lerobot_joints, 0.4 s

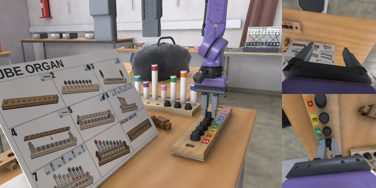R joints 112 14 27 123 68 36 -1, 333 -133 56, 0 0 -100, 100 8 0, 19. L joints 153 105 45 144 -26 -145 103, 301 330 327, 0 0 -100, 0 100 0, 94. Torso joints 816. Base. Camera 102 604 330, 54 -80 -27, -83 -56 -2
{"right_j1.pos": 111.9, "right_j2.pos": 14.0, "right_j3.pos": 27.4, "right_j4.pos": 122.5, "right_j5.pos": 68.5, "right_j6.pos": 36.4, "right_j7.pos": -1.3, "right_grip.pos": 20, "left_j1.pos": 153.3, "left_j2.pos": 105.4, "left_j3.pos": 44.9, "left_j4.pos": 143.7, "left_j5.pos": -26.3, "left_j6.pos": -145.0, "left_j7.pos": 103.4, "left_grip.pos": 100, "t1.pos": 815.9, "forward.pos": 0.0, "left.pos": 0.0, "turn_left.pos": 0.0}

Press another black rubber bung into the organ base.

{"right_j1.pos": 111.4, "right_j2.pos": 13.9, "right_j3.pos": 27.3, "right_j4.pos": 122.2, "right_j5.pos": 67.6, "right_j6.pos": 36.3, "right_j7.pos": -0.6, "right_grip.pos": 0, "left_j1.pos": 153.4, "left_j2.pos": 105.3, "left_j3.pos": 44.8, "left_j4.pos": 143.5, "left_j5.pos": -26.5, "left_j6.pos": -144.8, "left_j7.pos": 103.2, "left_grip.pos": 100, "t1.pos": 815.8, "forward.pos": -0.1, "left.pos": 0.0, "turn_left.pos": 0.0}
